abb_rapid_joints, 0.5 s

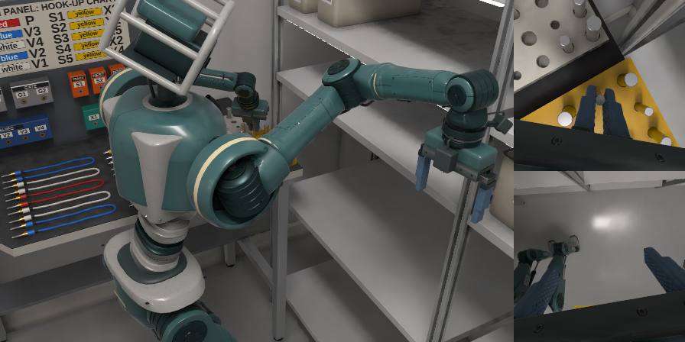R joints 112 -8 72 98 64 106 83, 317 -490 366, 0 0 -100, 0 -100 0, 110. L joints 76 63 -90 100 57 -74 -98, 519 384 75, 33 26 -91, 61 -79 0, 11. Torso joints 434. Base. Camera -423 -935 936, 49 68 -54, 81 -59 -1
T_ROB_R: MoveAbsJ [112.2,-8.1,72.3,98.0,64.3,106.1,83.0], vmax, fine, tool0;
T_ROB_R: g_MoveTo 110.0;
T_ROB_L: MoveAbsJ [76.3,62.8,-89.8,99.9,56.5,-74.3,-98.3], vmax, fine, tool0;
T_ROB_L: g_MoveTo 10.6;
Set_torso [434.5];
Set_base [0.0,0.0,0.0];

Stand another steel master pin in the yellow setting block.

T_ROB_L: MoveAbsJ [74.6,62.3,-90.4,99.3,54.9,-72.5,-97.3], vmax, fine, tool0;
T_ROB_L: g_MoveTo 22.6;
Set_base [0.0,-0.1,0.0];
